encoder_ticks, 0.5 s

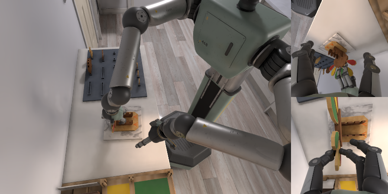R joints 100 -4 -130 61 -72 24 2, 607 -87 171, -4 -25 -97, -88 47 -8, 1, tips 0 -13 145, 23 35 147, 0 5 143, -23 34 147. L joints 94 43 -110 112 -47 -1 -9, 503 86 184, 10 -41 -90, 97 24 0, 126, tips 0 76 145, 23 -74 147, 0 -74 147, -23 -74 147. Torso joints 833. Base. Camera 725 344 954, -34 -48 -81, -84 53 4
3183,1998,564,2741,1224,2319,2074,1,0,-13,145,23,35,147,0,5,143,-23,34,147,3112,2540,792,3325,1509,2041,1942,126,0,76,145,23,-74,147,0,-74,147,-23,-74,147,833,0,0,2048

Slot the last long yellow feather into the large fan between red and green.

3175,2009,565,2754,1232,2305,2080,0,0,-8,143,23,35,147,0,-2,140,-23,34,147,3112,2540,792,3326,1509,2041,1942,126,0,76,145,23,-74,147,0,-74,147,-23,-74,147,833,0,0,2048
